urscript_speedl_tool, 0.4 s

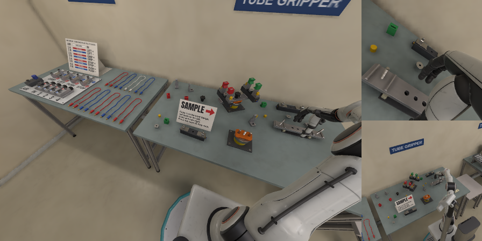R 740 589 460, 0 100 -1, 37 0 93, 104, tips 21 0 177, 34 124 178, 9 127 178, -14 57 94, -30 55 85. Base. Camera 643, 0 76 65, 100 0 0

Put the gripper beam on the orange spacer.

speedl(in_tool([0.001, -0.001, 0.044, 0.00, 0.00, 0.00]), a=5)
rq_move(108)
set_thumb([0.001, 0.044, -0.001])
set_index([0.000, -0.012, 0.000])
set_middle([0.000, -0.020, 0.000])
set_ring([0.000, 0.000, 0.000])
set_little([0.000, 0.000, 0.000])
set_base([0.000, 0.000, 0.000])
